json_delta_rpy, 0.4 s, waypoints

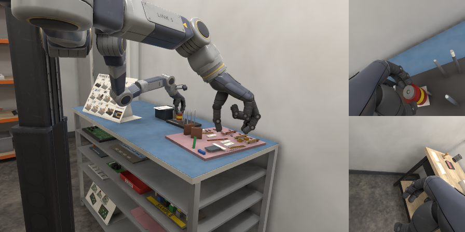R 492 -241 257, 1 0 -100, 100 0 1, 49, tips 15 14 125, 24 79 126, 6 78 125, -10 40 66, -21 40 60. L 382 661 77, 1 1 -100, -56 -83 -1, 34, tips 15 -24 124, 24 -72 126, 6 -72 125, -10 -41 61, -21 -39 55. Base. Camera 344 -817 428, 1 97 -25, 100 0 4

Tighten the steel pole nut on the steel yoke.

{"right": {"position": {"x": -0.4, "y": 0.6, "z": 0.1}, "rotation": {"roll": -0.2, "pitch": 0.2, "yaw": -0.6}, "thumb": {"thumb_x": 0.1, "thumb_y": -0.3, "thumb_z": 0.0}, "middle": {"middle_x": 0.0, "middle_y": -0.8, "middle_z": 0.0}, "little": {"little_x": -0.6, "little_y": 0.1, "little_z": -0.5}}, "left": {"position": {"x": 1.0, "y": 0.5, "z": 0.1}, "rotation": {"roll": 0.6, "pitch": 0.1, "yaw": 19.0}, "grip": 0.36, "thumb": {"thumb_x": 0.0, "thumb_y": 0.9, "thumb_z": 0.5}, "index": {"index_x": -0.1, "index_y": 0.1, "index_z": 0.0}, "middle": {"middle_x": 0.0, "middle_y": 0.9, "middle_z": 0.6}, "ring": {"ring_x": 0.1, "ring_y": 1.6, "ring_z": 3.9}, "little": {"little_x": 0.0, "little_y": 0.0, "little_z": 3.6}}, "base": {"forward": 0.1, "left": 0.2, "turn_left": 0.0}}
